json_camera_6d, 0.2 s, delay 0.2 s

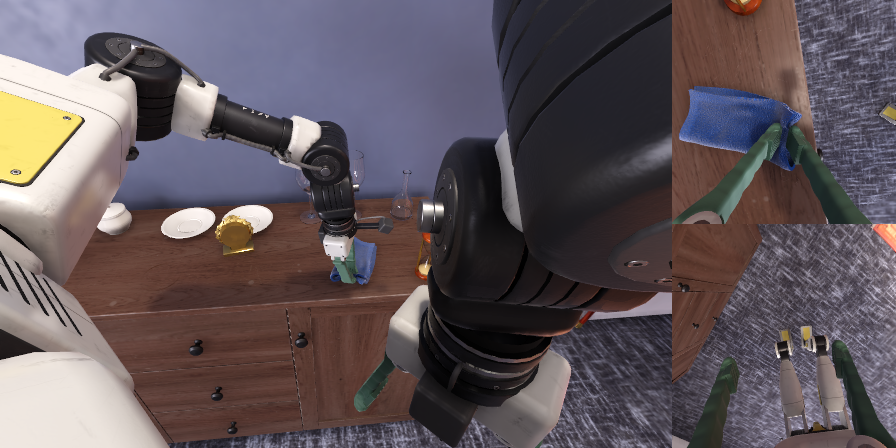R 86 198 296, 0 80 60, 77 39 -51, 124. L 32 118 766, 15 71 68, -25 70 -67, 7. Camera 1394, 0 -80 -60
{"right": {"position": [0.086, 0.198, 0.296], "rotation": [0.643, -0.461, 0.612, 0.766, 0.386, -0.513], "gripper": 0.124}, "left": {"position": [0.032, 0.118, 0.766], "rotation": [0.955, 0.073, -0.287, -0.255, 0.696, -0.671], "gripper": 0.007}}

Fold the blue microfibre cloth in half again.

{"right": {"position": [0.086, 0.199, 0.296], "rotation": [0.643, -0.461, 0.612, 0.766, 0.386, -0.513], "gripper": 0.124}, "left": {"position": [0.047, 0.050, 0.795], "rotation": [0.941, 0.013, -0.337, -0.248, 0.707, -0.663], "gripper": 0.000}}
